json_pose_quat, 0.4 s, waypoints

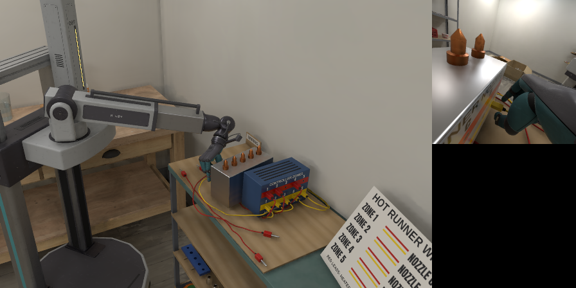R 619 161 923, 27 -32 -91, -43 -89 18, 9, tips 16 29 121, 15 72 123, 7 34 78, -8 30 71, -18 31 63. Base. Camera 1206 -1182 1884, -35 80 -48, 92 40 1
{"arm": {"position": [0.619, 0.161, 0.923], "rotation": [0.130, 0.957, -0.200, 0.166], "gripper": 0.009, "thumb": [0.016, 0.029, 0.121], "index": [0.015, 0.072, 0.123], "middle": [0.007, 0.034, 0.078], "ring": [-0.008, 0.030, 0.071], "little": [-0.018, 0.031, 0.063]}, "base": [0.000, 0.000, 0.000]}

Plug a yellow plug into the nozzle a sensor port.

{"arm": {"position": [0.610, 0.196, 0.955], "rotation": [0.074, 0.980, -0.064, 0.172], "thumb": [0.016, 0.028, 0.121], "index": [0.015, 0.067, 0.123], "middle": [0.006, 0.036, 0.086], "ring": [-0.008, 0.030, 0.076], "little": [-0.018, 0.033, 0.070]}}
